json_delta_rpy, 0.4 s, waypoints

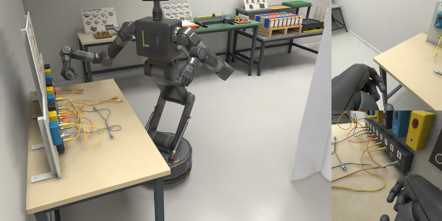R 382 -455 108, -13 54 -83, 98 21 -2, 12, tips 17 27 106, 18 66 107, 6 43 74, -10 41 66, -22 39 59. L 365 354 235, 29 -48 -83, -86 -50 -1, 11, tips 17 -28 107, 17 -66 108, 7 -43 74, -10 -41 66, -21 -40 59. Base. Camera 1622 1095 880, -74 -47 -48, -53 85 -2

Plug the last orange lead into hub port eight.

{"right": {"position": {"x": 10.4, "y": -9.6, "z": -75.8}, "rotation": {"roll": 0.5, "pitch": -1.0, "yaw": 20.6}, "thumb": {"thumb_x": -0.5, "thumb_y": 0.0, "thumb_z": 0.1}, "index": {"index_x": 0.6, "index_y": 0.6, "index_z": 0.8}, "middle": {"middle_x": 0.0, "middle_y": 0.2, "middle_z": -0.3}, "ring": {"ring_x": -0.1, "ring_y": 0.0, "ring_z": -0.7}, "little": {"little_x": 0.3, "little_y": 0.0, "little_z": -0.2}}, "left": {"position": {"x": 1.7, "y": -0.8, "z": -0.1}, "rotation": {"roll": 0.1, "pitch": 0.0, "yaw": 0.0}, "thumb": {"thumb_x": 0.7, "thumb_y": 0.8, "thumb_z": -0.5}, "index": {"index_x": -0.2, "index_y": 0.2, "index_z": 0.0}, "middle": {"middle_x": 0.0, "middle_y": 0.0, "middle_z": 0.1}, "ring": {"ring_x": -0.1, "ring_y": 0.1, "ring_z": 0.6}, "little": {"little_x": -0.4, "little_y": 0.0, "little_z": -0.5}}, "base": {"forward": 0.0, "left": -0.1, "turn_left": 0.0}}
